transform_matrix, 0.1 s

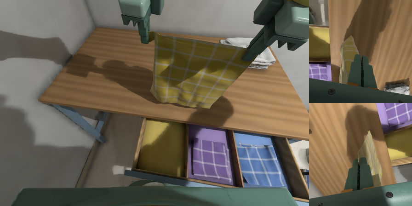R 427 -222 1090, 22 -1 -98, -93 29 -21, 2. L 509 25 1083, 21 -2 -98, 94 -28 21, 2. Base. Head 0 57. Camera 172 0 1274, 54 0 -84, 0 -100 0
right matrix: -0.285 -0.934 0.215 0.427 -0.957 0.289 -0.013 -0.222 -0.050 -0.210 -0.976 1.090; gripper: 0.002
left matrix: 0.280 0.936 0.211 0.509 0.959 -0.283 -0.016 0.025 0.045 0.207 -0.977 1.083; gripper: 0.002
base: 0.000 0.000 0.000
head: -0.002 0.996

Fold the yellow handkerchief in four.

right matrix: -0.279 -0.935 0.217 0.423 -0.958 0.286 -0.001 -0.220 -0.061 -0.208 -0.976 1.076; gripper: 0.000
left matrix: 0.272 0.935 0.229 0.506 0.956 -0.289 0.046 0.025 0.109 0.206 -0.972 1.066; gripper: 0.000
